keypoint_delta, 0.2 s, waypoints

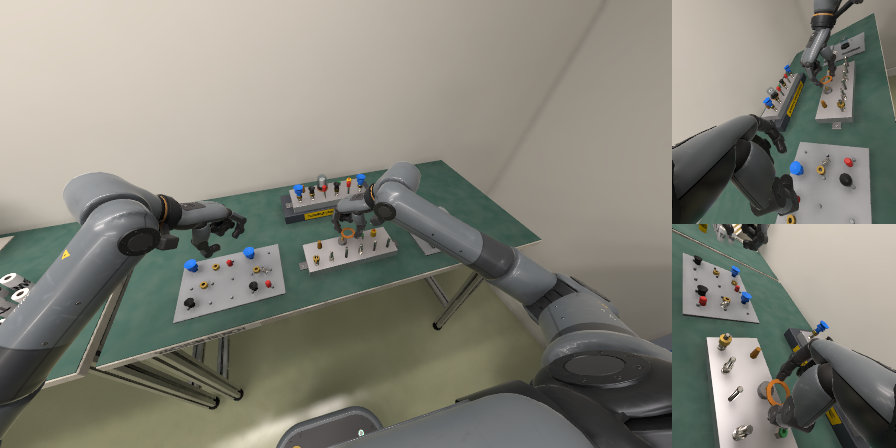R 33 463 439, -3 100 1, -84 -3 54, 21, tips 16 18 124, 25 68 125, 6 44 66, -13 41 58. L -250 391 332, 3 100 3, -48 4 -88, 17, tips 17 -23 108, 26 -70 109, 6 -44 75, -13 -40 67. Base. Head -14 45. Camera 533, 0 71 71, 100 0 0

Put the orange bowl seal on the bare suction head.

R492510499487500508512501493t501509499i499492498m500500500r500500500 L500500500499500496503499504t500500500i500500500m500500500r500500500 B500500500
